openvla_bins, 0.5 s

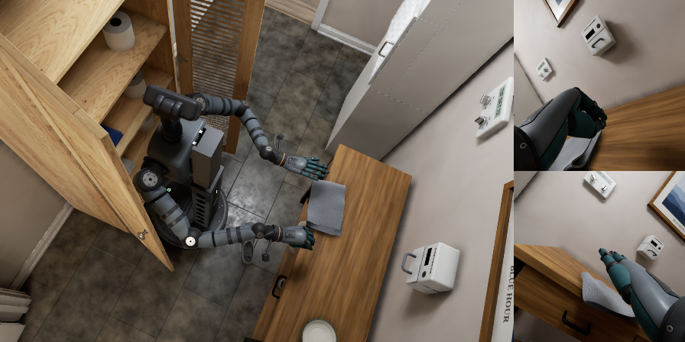R 236 8 1712, 57 52 64, 75 -1 -66, 29, tips 56 104 74, 26 143 97, 5 153 102, -18 145 98, -40 123 85. L 206 302 1512, 59 46 67, -81 26 53, 0, tips 14 -42 124, 22 -52 126, 4 -50 125, -13 -51 122, -28 -52 109. Camera 2402, 13 -37 -92

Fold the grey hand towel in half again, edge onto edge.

128 128 128 128 128 128 122 144 93 150 126 112 142 128 116 139 129 120 136 130 126 131 128 128 128 128 128 128 0 128 128 128 128 128 128 128 128 128 128 128 128 128 128 128
